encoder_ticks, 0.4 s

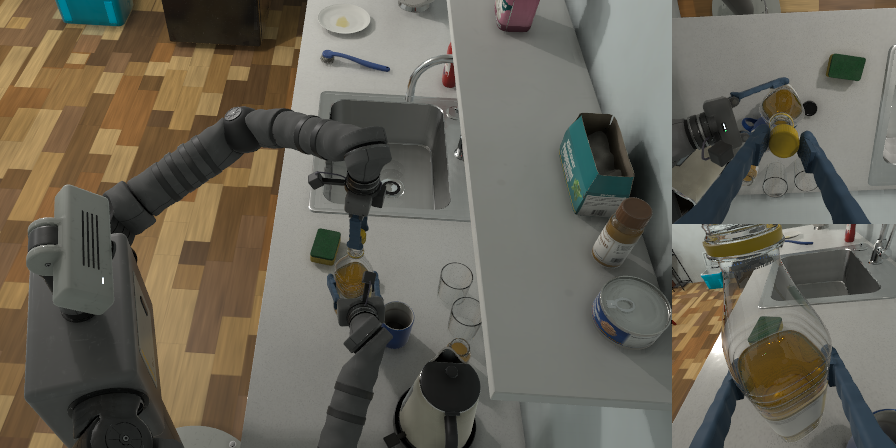R joints 54 23 -50 99 -116 68 -44, 562 101 128, 15 87 -47, 99 -17 0, 88. L joints 110 20 -80 73 -134 146 149, 562 97 312, 0 1 -100, 50 86 1, 35. Camera 276 -660 1338, 19 60 -78, 96 -26 3
2663,2304,1479,3170,724,2819,1549,88,3300,2277,1142,2882,519,3704,3745,35

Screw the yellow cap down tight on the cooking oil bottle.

2664,2305,1479,3171,723,2819,1550,78,3263,2286,1159,2920,511,3684,3782,25
